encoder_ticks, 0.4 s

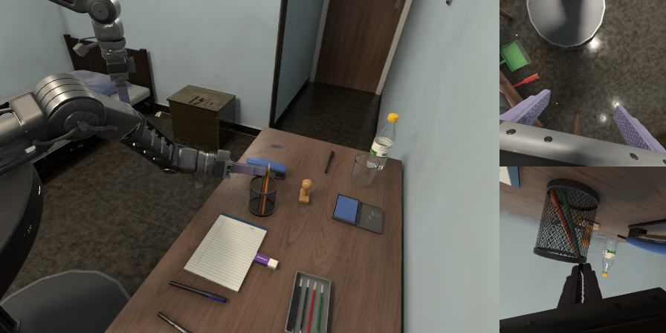R joints -21 73 -3 81 -135 66 120, 764 -53 116, 94 -31 -17, 21 88 -43, 6. L joints -8 3 -2 114 -22 67 15, 429 228 247, 0 0 -100, 0 100 0, 110. Torso joints 536. Camera 450 -665 660, 33 72 -61, 93 -38 5
1806,2877,2009,2974,510,2797,3409,6,1958,2087,2022,3341,1801,2805,2219,110,536

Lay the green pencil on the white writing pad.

1801,2865,2012,2980,516,2796,3401,0,1958,2087,2022,3341,1801,2805,2219,110,536
